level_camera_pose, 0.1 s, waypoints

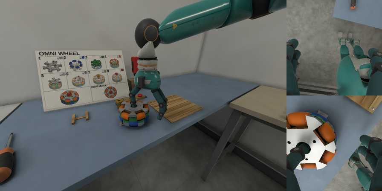R 13 201 298, 0 100 0, 87 0 -48, 95, tips 0 -57 146, 12 55 147, -12 55 147. L -346 -183 -52, 0 100 0, 77 0 64, 126, tips 0 75 145, 12 -74 147, -12 -74 147. Base. Head -40 26. Camera 270, 0 43 90, 100 0 0
R503550324500600500587500452095t500500500i500500500m500500500 L413454237500600500577500564126t500500500i500500500m500500500 B500500500 E500500

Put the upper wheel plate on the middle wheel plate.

R505550324499600501587501451095 L414454237 B500499500 E501500
